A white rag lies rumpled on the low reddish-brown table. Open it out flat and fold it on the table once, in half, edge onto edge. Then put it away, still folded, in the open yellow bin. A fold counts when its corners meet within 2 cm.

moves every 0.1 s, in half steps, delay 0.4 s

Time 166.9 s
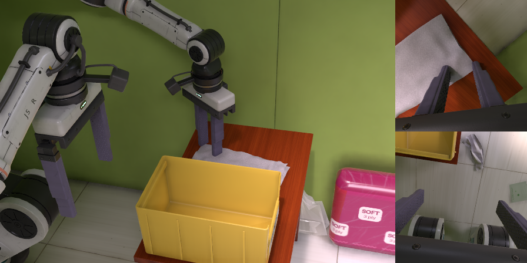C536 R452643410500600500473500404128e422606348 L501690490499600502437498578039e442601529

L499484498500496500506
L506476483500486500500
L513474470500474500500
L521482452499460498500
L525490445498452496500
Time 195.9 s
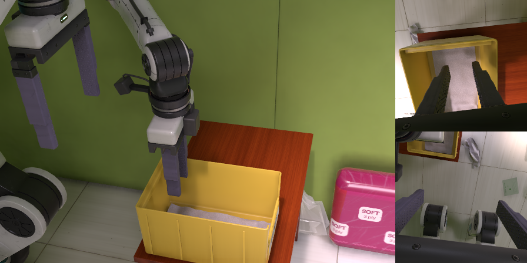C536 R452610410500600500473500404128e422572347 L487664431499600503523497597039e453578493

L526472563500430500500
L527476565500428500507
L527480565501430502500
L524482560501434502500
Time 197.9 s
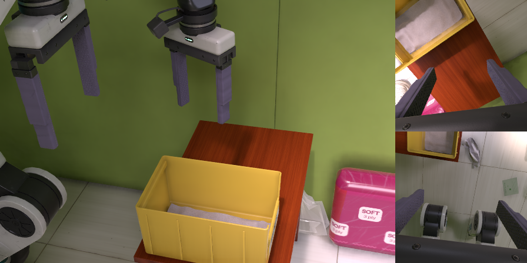C536 R452610410500600500473500404128e422572347 L500641456500600500424500565090e451570514

done
